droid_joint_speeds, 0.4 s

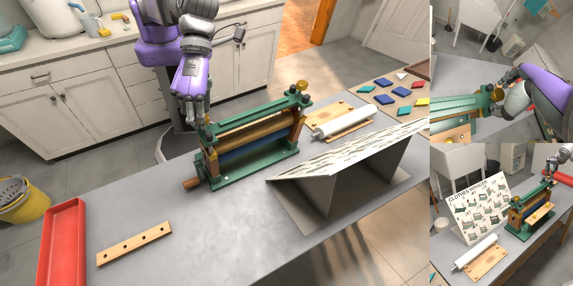R joints -24 101 53 -23 -72 40, 641 197 278, 0 0 -100, 97 -26 0, 46, tips 15 16 122, 23 78 123, 7 78 122, -9 32 78, -18 32 70. Torso joints 654. Base. Camera 991 240 586, -65 -4 -76, 2 100 -7

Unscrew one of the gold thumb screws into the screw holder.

[-0.11, -0.02, 0.054, -0.33, -0.37, 0.77, 0.50, 0.000, 0.000, 0.000, 0.000, 0.000, 0.000, 0.000, 0.000, 0.000, 0.000, 0.000, 0.000, 0.000, 0.000, 0.000, 0.000, 0.000, 0.000, 0.000]
